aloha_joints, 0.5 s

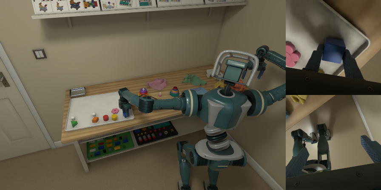R joints 0 122 39 114 -44 106 -137, 285 -303 289, 0 0 -100, 0 -100 0, 110. L joints 56 124 -77 94 -72 73 -82, 165 657 31, 0 0 -100, -79 -61 0, 40. Torso joints 253. Base. Camera -792 504 909, 81 1 -59, 1 -100 -1
[0.973, 2.159, -1.337, 1.649, -1.264, 1.281, -1.430, 0.36, -0.005, 2.124, 0.684, 1.994, -0.760, 1.845, -2.396, 1.00, 0.253, 0.000, 0.000, 0.000]

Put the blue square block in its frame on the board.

[0.966, 2.174, -1.297, 1.648, -1.253, 1.317, -1.432, 0.30, -0.004, 2.123, 0.683, 1.994, -0.760, 1.845, -2.396, 1.00, 0.253, 0.000, 0.000, 0.000]
